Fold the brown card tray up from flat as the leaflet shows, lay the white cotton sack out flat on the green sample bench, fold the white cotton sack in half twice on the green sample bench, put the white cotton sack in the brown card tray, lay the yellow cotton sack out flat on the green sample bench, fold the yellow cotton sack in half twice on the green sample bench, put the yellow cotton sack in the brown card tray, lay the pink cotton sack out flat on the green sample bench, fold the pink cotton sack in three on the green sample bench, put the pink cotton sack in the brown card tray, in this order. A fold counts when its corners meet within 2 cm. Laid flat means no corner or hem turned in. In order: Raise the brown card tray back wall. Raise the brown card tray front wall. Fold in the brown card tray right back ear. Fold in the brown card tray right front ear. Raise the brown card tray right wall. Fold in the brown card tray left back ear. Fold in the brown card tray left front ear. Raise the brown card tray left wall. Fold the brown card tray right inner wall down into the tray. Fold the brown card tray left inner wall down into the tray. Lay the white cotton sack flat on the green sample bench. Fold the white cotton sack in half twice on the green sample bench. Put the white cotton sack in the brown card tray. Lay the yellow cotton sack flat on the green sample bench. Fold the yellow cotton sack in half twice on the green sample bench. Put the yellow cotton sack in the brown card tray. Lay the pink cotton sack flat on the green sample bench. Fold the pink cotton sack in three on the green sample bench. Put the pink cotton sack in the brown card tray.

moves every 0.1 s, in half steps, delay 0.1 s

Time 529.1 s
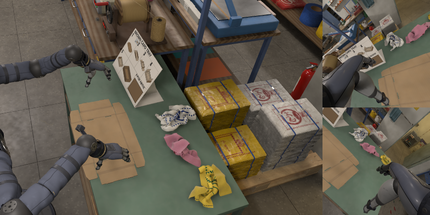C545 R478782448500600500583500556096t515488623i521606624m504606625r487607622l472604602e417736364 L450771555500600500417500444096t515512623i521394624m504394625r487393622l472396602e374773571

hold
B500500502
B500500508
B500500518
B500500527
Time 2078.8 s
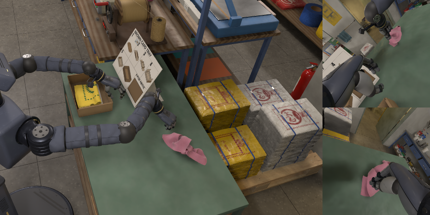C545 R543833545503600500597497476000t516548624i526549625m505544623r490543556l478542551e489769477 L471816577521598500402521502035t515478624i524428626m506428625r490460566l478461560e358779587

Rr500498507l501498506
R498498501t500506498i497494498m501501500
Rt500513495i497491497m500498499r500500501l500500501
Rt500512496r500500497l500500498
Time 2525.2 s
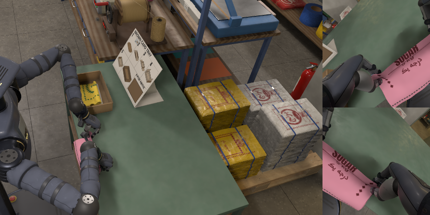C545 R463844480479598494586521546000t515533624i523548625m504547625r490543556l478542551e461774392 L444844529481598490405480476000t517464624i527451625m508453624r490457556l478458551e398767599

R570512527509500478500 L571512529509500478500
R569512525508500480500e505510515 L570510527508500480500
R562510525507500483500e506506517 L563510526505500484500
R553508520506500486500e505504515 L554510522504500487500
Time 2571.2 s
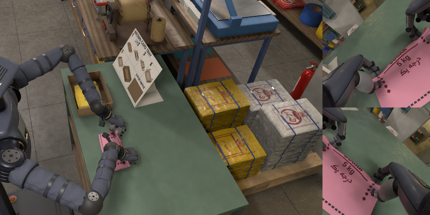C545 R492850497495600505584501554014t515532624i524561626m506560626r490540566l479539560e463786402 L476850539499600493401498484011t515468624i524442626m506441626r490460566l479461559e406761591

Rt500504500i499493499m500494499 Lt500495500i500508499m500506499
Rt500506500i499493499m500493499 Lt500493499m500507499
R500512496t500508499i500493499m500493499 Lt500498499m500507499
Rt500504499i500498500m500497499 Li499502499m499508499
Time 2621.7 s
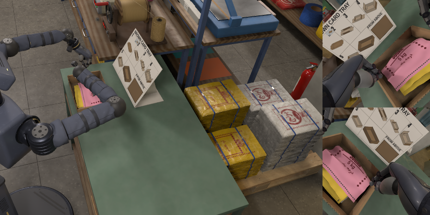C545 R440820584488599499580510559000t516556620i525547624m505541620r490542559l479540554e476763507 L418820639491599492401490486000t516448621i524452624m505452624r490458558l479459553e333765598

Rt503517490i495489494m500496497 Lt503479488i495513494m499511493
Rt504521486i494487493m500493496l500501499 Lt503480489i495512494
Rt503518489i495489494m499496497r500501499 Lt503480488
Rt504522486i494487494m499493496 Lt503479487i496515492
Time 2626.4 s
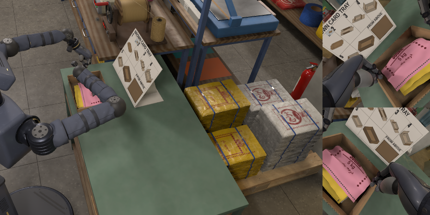C545 R440820584488599499580510559000t515563616i524545623m505538618r489543557l478541551e476763507 L418820639491599492401490486000t517443619i525455623m505459620r490458557l478459552e333765598

Rt504513491i495491495 Lt501487492i495508496m499503498
Rt504514490i495490495m499496497 Lt502485491i494509496m499504498
Rr500500499 Lt501487492i495508496m499503498
Rt504513491r500500499 Lt501489494m500501500r500500501l500500501
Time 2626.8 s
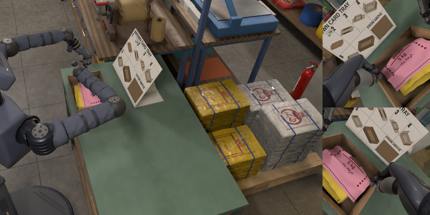C545 R440820584488599499580510559000t516564615i523545623m505538618r490543557l478541552e476763507 L418820639491599492401490486000t516444619i522452625m505460619r490458557l478459552e333765598

Rt503510494i496490495m500498499 Lt503487492i497512494m500501500
Rt503508495m500499500r500500501l501500501 Lt501488494i496509496m500501500
Rt503510494i496488494m500498499 Lt501488493
Rt505513492i497486493m500497498 Lt502485491i495509495m499503498l501500500
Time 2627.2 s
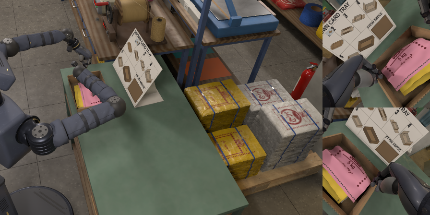C545 R440820584488599499580510559000t514564615i521546624m505538618r490543557l478541552e476763507 L418820639491599492401490486000t517443619i525454624m505460620r490458558l478459553e333765598

Rr500500499 Lt500494497i496506497m500499501
Rt504509494i497489494m500498499r500500499 Lt500493496i495506497l501501501
R504500500501496497500t504507495i497490495m500499500 L499500503502502499500t500490495i495507497m500501500r500501501
R511500503502490495500t504509494i497489494m500498499 L495500507503504496500t502485490i495512494m499504497r500501500
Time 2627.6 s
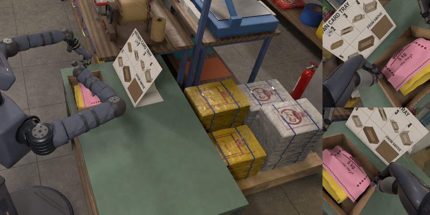C545 R440820584488599499580510559000t514564615i521546623m505538618r490543557l479541552e476763507 L418820639491599492401490487000t516443619i524453624m505460620r490458559l479459553e333765598

R518500509506480490500t506515489i497485492m499495497 L490500512504506494500t502486491i496512494m500503498r500500499l500500499
R524502512510470488500t507517488i498484491m499495496l500500499 L486502516505510493500t501490495i497509496m499500500r500500499
R527504513511466486500t506514490i497487493m499496497r500500499e519496470 L482502518504512491500t505478485i496516491m499506496r500499499
R530504514512464485500t504509494i497490495m500498499 L483502520506512490500t507476482i496518490m499507495r500499499l500499499
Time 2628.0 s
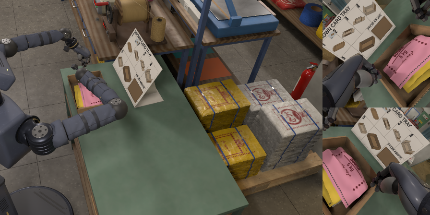C545 R445821587495600503569501572000t515565615i522544623m505538618r490543557l478541552e478763504 L416820642495600496400495492000t513442618i522453624m505461619r490458558l478460553e330767599

R530502514512464485500t504510494m500498499 L483502520506512490500t507477483i495516491m499507495r500499498
R529506512512464487500t504510493i497489494 L485502519503512489500t506479484l500499499
R531508511512462489500t505512492i497487493m499497498 L485506519502512490500t505479485i495515492
R533512512514462493500 L484510522502510490500t504482487i495514493m499506497
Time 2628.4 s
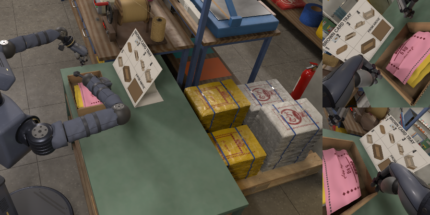C545 R451822590504599511546488588000t514565615i522545623m505538618r490543557l478541551e482764497 L413821647503600499400503501000t515440617i523455623m505461618r490457557l478458552e327770600

R534514514518464495500t504511493i497489494e518514460 L483512520499510489500t504483488i495513493m499505497
R533516512516464496500t503506496i497492496m500499500l500500501 L483514520499510489500t503486491i496512494m500503498e505514497
R531516513517462498500t502505497m500499500r500500501 L483516520499510489500t502490494i496510495m500501499
R531518513517462498500t503507496i497490495m500499499 L484514522499510489500t503487492i496511495m500503499r500500501l501500501
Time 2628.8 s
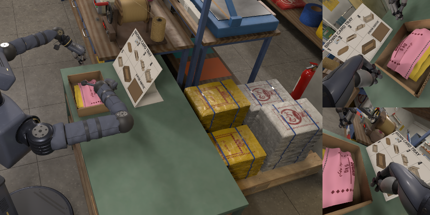C545 R458825594504597524519476595000t515565615i522545623m505538618r490543557l478541552e486766488 L409824651511599499401511509000t515440617i523454624m505461618r490457557l478458551e328774599

R531518511514466497500t504509494i497488494m500498498 L487514518500510491500t505482488i496515492m499505497
R525512510511474499500l501500500 L490510516501508493500t506481487i496516491m499506496r499500500l501500500
R514506506507484501500t504509494i496490495 L493506508t505484489i497514492m500504497r500500499
R505500502504494500500t504510493i496490495m500497498 Lt504486491i496511494m500503498
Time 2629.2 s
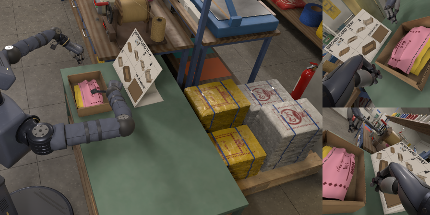C545 R464828596499594533497467594000t515565615i523544623m505538618r490543558l478541552e487767484 L407826655517599497403517515000t515440617i523455623m505461619r490457557l479458552e333777598

R500498500 L498500501500500500500t504483489i496513494m499505497
Lt505479485i495514492m499507495
Rt505511492i496487493r500500499 Lt504484489i495512494m499505497
Lt503490493i496511494m500502499
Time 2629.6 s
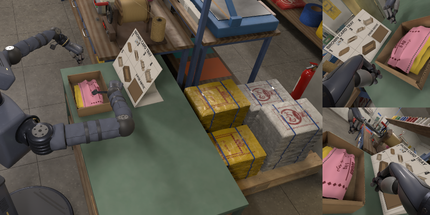C545 R465828596498594534495466594000t514566614i522545623m505538618r490543558l478541552e487767484 L407827655517598497403517515000t515438617i523454623m505462618r490458557l479458551e334777598

Rm499497498 Lt503488492i496511494
Rt505512492m499496498 Lt502490494i495509496r500500501l500500501
Lt503485490i495510495m499505497
Rt503508495i496490495m500498499 Lt505482487i496516492m499506496r499500500l500501500
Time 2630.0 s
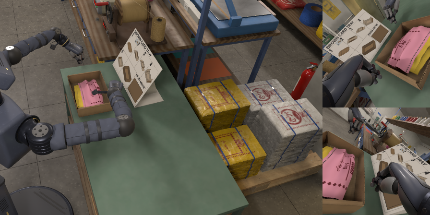C545 R464828596498594534495466594000t515566614i523545623m505538618r490543557l478541552e487767484 L407827655517598497403517515000t514438616i521453624m505462618r490458557l478458552e334777598

Rt502504498i497492496m500501500 Lt506484489i498516491m499504497r500500499l500500499
Rr500500501 Lt504491494i497512494m500501499
Ri496493496m500499500l500500501 Lt503492495i497511495m500501500l501500500
Rt501503498i496492496m500500501 Lt504488492i496512494m500503498
hold
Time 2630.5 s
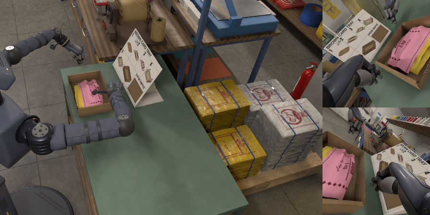C545 R464828596498594534496466594000t516566615i523545623m505538618r490543558l478541552e487767484 L407827655517598497403517515000t515437616i522453624m505462618r490458557l478459551e334777598

Rt502504497m500500499 Lt504489493m500502498
Rt502501499i497493497m500501500 Lt504488492i496513493m500503498
Rt502504498i496492497m500499500r500499500 Lt505486491i496513493
Rt503511493i495488494m499496498 Lt505485490i496514493m499504498
Rt503508495i495489494m500498499r500500499 Lt505485489m499504497
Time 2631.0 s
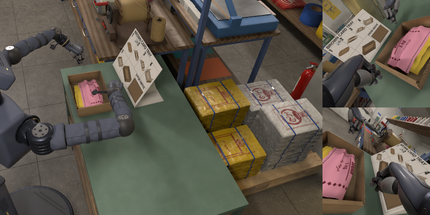C545 R464828596498594534496466594000t515566615i523547624m505538618r490542558l478541553e487767484 L407827655517598497403517515000t515437616i523455623m505462618r490458557l479459552e334777598

Rt502499501i498492496m500503501r500500499 Lt504489492i496512494m500503498
Ri497494497r500500501 Lt503494496i497511495m500501500
Rt502505497i496493497m500499500r500500501 Lt503492495i496512494m500501500r500500501
Rt503507495i495490495m500498499 Lt504490493i496512493m500502498
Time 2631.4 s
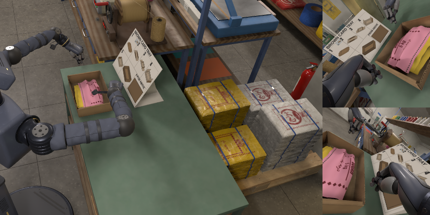C545 R464828596498594534496466594000t515566615i524545623m505538618r490542558l478541553e487767484 L407827655517598497403517515000t515437615i523454624m505462618r490458557l479459552e334777598

Rt503506496i496490495r500500499 Lt503492495i496511494m500501499
Rt502502499i495494497m500501500 Lt504488492i496512494m500503498
Rt503506496i496491495m500499499 Lt506483488i496515492m499506496r499500499
Rt504509494i497487493m500497498 Lr499499499l500499500
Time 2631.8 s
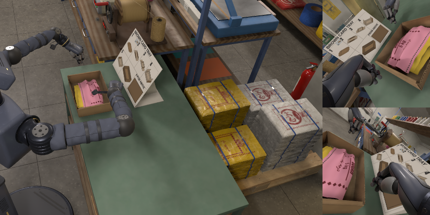C545 R464828596498594534496466594000t514566614i522546624m505538618r490542558l478541553e487767484 L407827655517599497403517515000t514436615i522454623m505462618r490458558l479459552e334777598

Rt506511492i498485492m499496497l500500499 Lt505486490i496514492m499504497
Rt507514489i498484491m499494496r500501499 Lt504490493i496512494m500502499
Rt506513490i497485492l500501499 Li496511494
Rt505512491i496486492m499496497r500501499 Lt504489493m500503498
Rt504511492i496488493m499496498 Ll500501500
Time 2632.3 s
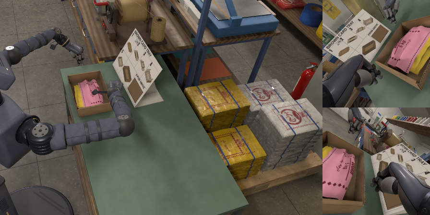C545 R464828596498594534496466594000t515567613i522544622m505537617r490543557l478542552e487767484 L407827655517599497403517515000t515436615i523456623m505462618r489457557l478458552e334777598

Rt504510493m500497498 Lt504488491i495511494
Ri496489494
Lt504487491m499504497
Rt504513491i496488494m499495497 Lt505485489i495513493m499505496
Rt505513490i495487493m500495497 L500498500m500505497r500500499
R496484497498504501500t503503497i498494497m500503501r500499501l501499501 L499486498t503495497i497506497m500497502r500501501l500500501
R492464493496508500500t500471511i502516504m502528509r500498503l500500502 L496466497501496502500t500527510i502483504m502472509r500502504l500500503
R485438488494516501500t498447513i502541504m501551509r500498507l500499504 L495442498500494504500t498556511i502458503m500449508r500502507l501503505
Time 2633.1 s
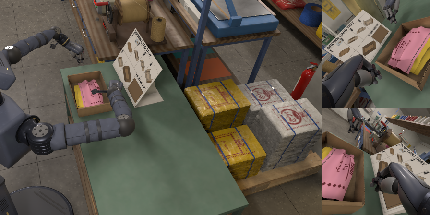C545 R464826596499594533498467594000t515567613i523544623m505538618r490542557l478541552e487766483 L407825655517599497403517515000t514435614i522454623m505462618r490458557l478459552e334777598

R476418483491522500500t497440512i502543503m501554507r500499505l501498506 L491424496500492504500t497564510i501455502r500501504l501502506
R468418473489526501500t497440513i500540502l501498505 L487424493501490506500t497561511i502463503m501456509
R459434465487530502500t501463500i498521498r500500502e495458503 L480438492501490506500t501534500i499480498m502478500r500500502l500499503e454458508
R452448459487532502500e490458512 L479450490498490505500m501491499l501500502
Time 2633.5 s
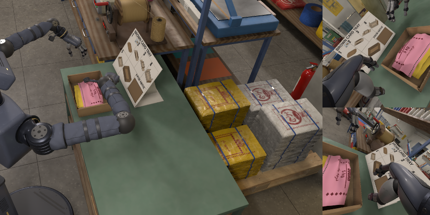C545 R459810591503596527514473595065t514511626i525589627m506592626r490541563l479539558e487760482 L404810654513599499401513509066t513493625i525412627m505413626r490459563l478461558e325769600

R450454458486532503500t501492499r500500502l500500501e486458521 L478454491498490505500
R449456457487532505500r500500502e484456522 L476456492501490506500r500500502
R448458455487532505500 L477456489501490506500
R446464456485532505500 L476462488499490507500
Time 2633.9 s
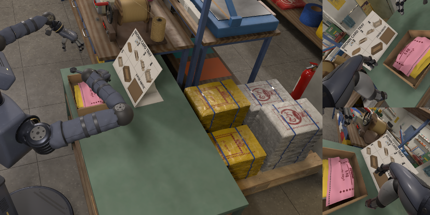C545 R448800581505598517538482591080t515499624i524594625m506594625r490541566l479539559e485751485 L399800652508600500400508501080t515501624i524406625m506406625r490459565l479461560e316762601

R442470458485532505500 L475472490499490507500
R438478458486532507500 L476478492499490507500
R436482458487532509500e465464545 L477480489499490507500
R444486466487528509500e466466540 L478484491499492507500
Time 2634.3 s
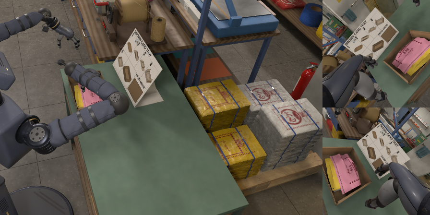C545 R435794571503600506559493580080t515499624i524594625m506594625r490541566l479539559e480743492 L394794650503600500400503493080t515501624i524406625m506406625r490459566l479461560e310757600

R458486474489520505500 L483488493500496504500
R476494483493512504500 L491492496499498503500
hold
R500500500
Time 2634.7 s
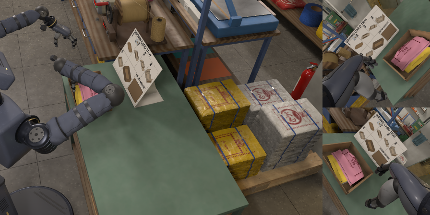C545 R428791566500600500570500572080t515499624i524594625m506594625r490541566l479539559e474737498 L390791649500600500401500490080t515501624i524406625m506406625r490459566l479461560e306754600

hold
hold
hold
hold
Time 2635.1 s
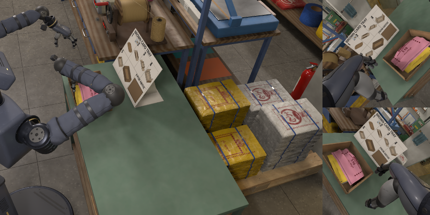C545 R428791566500600500570500572080t515499624i524594625m506594625r490541566l479539559e474737499 L391791649500600499401500490080t515501624i524406625m506406625r490459566l479461560e306754600

R498500501
hold
hold
hold
hold
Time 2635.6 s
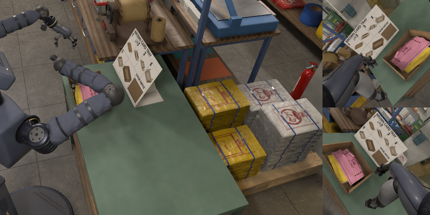C545 R427791567500600500570500572080t515499624i524594625m506594625r490541566l479539559e474737499 L391791649500600499401500490080t515501624i524406625m506406625r490459566l479461560e306754600

hold
hold
hold
hold
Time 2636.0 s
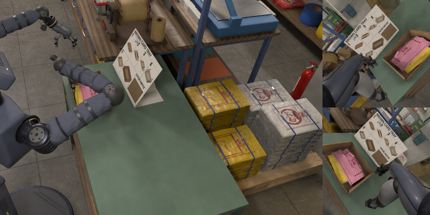C545 R427791567500600500570500572080t515499624i524594625m506594625r490541566l479539559e474737499 L391791649500600499401500490080t515501624i524406625m506406625r490459566l479461560e306754600

hold
hold
hold
hold
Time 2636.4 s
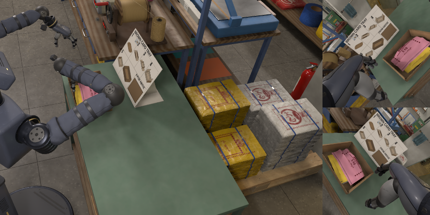C545 R427791567500600500570500572080t515499624i524594625m506594625r490541566l479539559e474737499 L391791649500600499401500490080t515501624i524406625m506406625r490459566l479461560e306754600

done
